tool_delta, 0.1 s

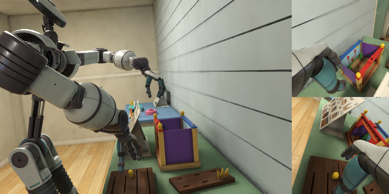R -111 402 1006, 0 100 -1, 38 1 92, 119, tips 22 -14 152, 29 129 154, 6 130 155. L 40 150 1443, -12 96 -27, -91 0 41, 38, tips 21 -29 153, 30 -87 154, 6 -87 155. Base. Camera 1252, -1 11 99, 100 9 0

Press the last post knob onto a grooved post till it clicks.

R500500504500500500488t500512502i500493501m500492500 Lt500500500i500500500m500500500 B500500500
